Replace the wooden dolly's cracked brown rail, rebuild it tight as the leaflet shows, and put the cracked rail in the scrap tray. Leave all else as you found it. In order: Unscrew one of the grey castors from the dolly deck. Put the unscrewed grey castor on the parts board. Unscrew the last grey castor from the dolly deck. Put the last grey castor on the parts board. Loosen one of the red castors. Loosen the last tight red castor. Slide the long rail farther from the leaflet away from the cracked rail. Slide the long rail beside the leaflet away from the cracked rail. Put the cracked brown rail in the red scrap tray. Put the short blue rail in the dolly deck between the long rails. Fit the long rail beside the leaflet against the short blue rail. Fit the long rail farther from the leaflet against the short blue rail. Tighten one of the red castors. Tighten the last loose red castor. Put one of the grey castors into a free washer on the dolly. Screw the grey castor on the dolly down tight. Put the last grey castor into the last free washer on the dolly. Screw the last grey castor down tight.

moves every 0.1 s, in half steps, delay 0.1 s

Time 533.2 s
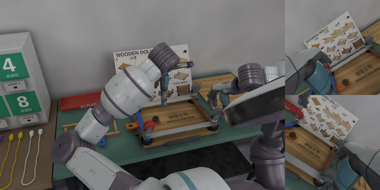C535 R579664452499600500474500597064t521516653i530601654m506600654e703618418 L513642454500600500525500403119t521513652i530370654m506370654e436654384

hold
Rt500502500i500498500m500499500
Rt500506500i500495500m500496500
hold
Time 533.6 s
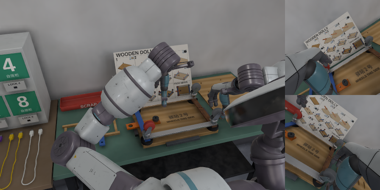C535 R579664452500600500475500597061t521517653i530599654m506599654e702617419 L513642453500600500525500403119t521514652i530370654m506370654e436653384

Ri500495500m500496500
Rt500504500i500496500m500496500
Ri500496500m500496500
Rt500503500i500496500m500496500
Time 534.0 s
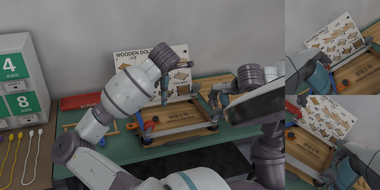C535 R579664452500600500475500597051t521522653i530594654m506595654e702617419 L513642453500600500525500403119t521514652i530370654m506370654e436653384

Rt500504500i500496500m500496500
Rt500504500i500496500m500496500
Rt500504500i500496500m500496500
Rt500504500i500496500m500496500
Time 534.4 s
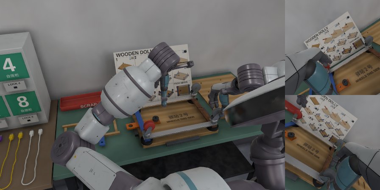C535 R579664452500600500475500597042t521526653i530589654m506590654e702617419 L513642453500600500525500403119t521514652i530370654m506370654e436653384

Rt500504500i500496500m500496500
Rt500504500i500496501m500496501
Rt500504500i500496501m500496501
Rt500504500i500496500m500496500
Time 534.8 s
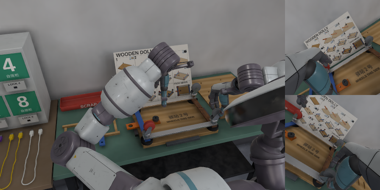C535 R579664451500600500475500597033t522531653i530584655m506584655e702617419 L513642453500600500525500403119t521514652i530370654m506370654e436653384

Rt500499500i500493500m500494500
Ri500493500m500494500
Ri500494500m500495500
Ri500493500m500495500
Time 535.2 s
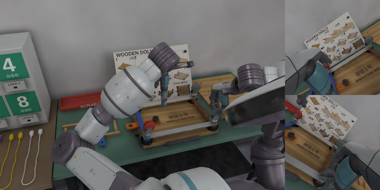C535 R579664452500600500475500597026t521530653i530576655m506578655e702617419 L513642453500600500525500403119t521514652i530370654m506370654e436653384

Ri500493500m500495500
Ri500498500m500495500
Rm500494500
Ri500500499m500495500
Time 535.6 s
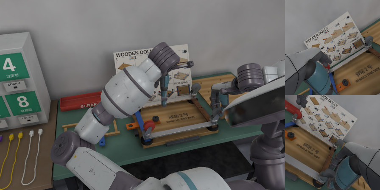C535 R579663452500600500475500597023t521530653i530574656m506572655e702617419 L513642454500600500525500403119t521514652i530370654m506370654e436653384

Rm500495500
Rm500494500
R500500500500498500500t501511498i500492497m500498498
R498500499500484500500t501519496i499487496m500496497
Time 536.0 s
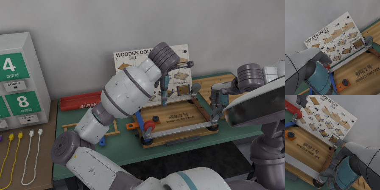C535 R579663452500600500475500597021t521530653i530574655m506568656e702617419 L513642454500600500525500403119t521514652i530370654m506370654e436653384

R498500499500470500500t502527493i499482494m500494496
R499500502500462500500t503527492i499481493m501492496
R499500502500460500500t503527492i500479492m501490495
R497502501499460502500t504527492i500477491m501489495
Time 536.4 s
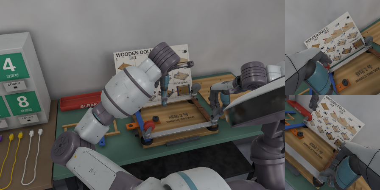C535 R579663452500600500452500588015t520535653i530573655m506568655e706619415 L513642453500600500525500403119t521514652i530370654m506370654e436653384

R497502501499460502500t504526492
R498502499499460502500e519502481
R498502499500458500500
R498502499500458500500
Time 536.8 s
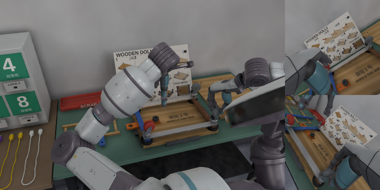C535 R578663453500600500429500571015t520535653i532572655m506569655e710620411 L513642454500600500525500403119t521514652i530370654m506370654e436654384

R498502499499460502500
R499502497499460502500
R499502497497460501500
R499502497498458499500t506526492e497498501
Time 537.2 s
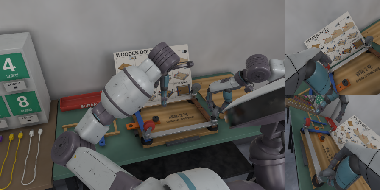C535 R577663453500600501412500548015t520535653i532572655m506568655e710621411 L513642454500600500525500403119t521514652i530370654m506370654e436654384

R499502497498458499500
R499502497500460500500
R501502498497460501500
R501500498497460501500
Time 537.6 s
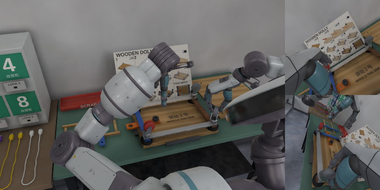C535 R577663453500600501403500525015t521535653i532573655m506568655e709621412 L513642454500600500525500403119t521514652i530370654m506370654e436653384

R499500497498458499500
R499500496500458500500
R499500497498458499500
R501500496498460499500e479504521
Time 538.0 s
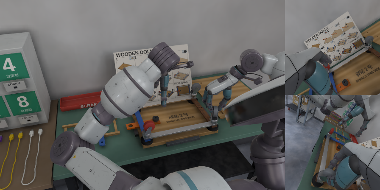C535 R576663453499600501400499497014t521536653i533573656m506568655e706623415 L513642454500600500525500403119t521514652i530370654m506370654e436653384

R501500496499460497500
R501500496501460498500
R501500496498458499500t505526492i496476490
R501500496498458499500
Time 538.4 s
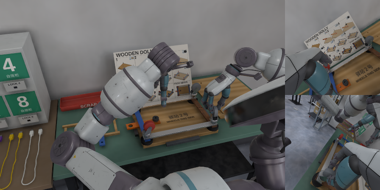C535 R575663453499600501405500469014t521536653i532573656m506568655e701624420 L513642454500600500525500403119t521514652i530370654m506370654e436653384

R501500496499458497500e469502526
R501502496499460497500
R499502496499460497500i502477491m501491495
R499500496499458497500
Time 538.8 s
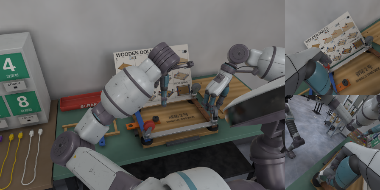C535 R575663453499600500418499443014t523536653i526573655m506567655e695626425 L513642454500600500525500403119t521514652i530370654m506370654e436653384

R499500496501458498500e463500526
R501500496501460498500
R501500496499460497500
R501500496499458497500t502526492
